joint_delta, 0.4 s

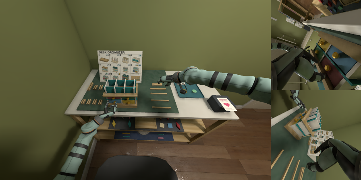R joints 77 65 -81 96 96 -28 -23, 576 -166 1004, 42 0 -91, 32 94 15, 22, tips 13 15 104, 12 64 105, 5 37 62. L joints -5 13 -5 98 -67 43 -40, 467 179 916, 97 -3 26, 3 100 1, 23, tips 13 -15 105, 13 -64 106, 5 -37 62. Torso joints 300. Base. Camera 112 3 1429, 69 3 -73, 4 -100 0

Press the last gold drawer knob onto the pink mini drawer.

R500499500499501500499501t500500500i500500500m500500500 L474506499531501500505501t500500500i500500500m500500500 B500500500
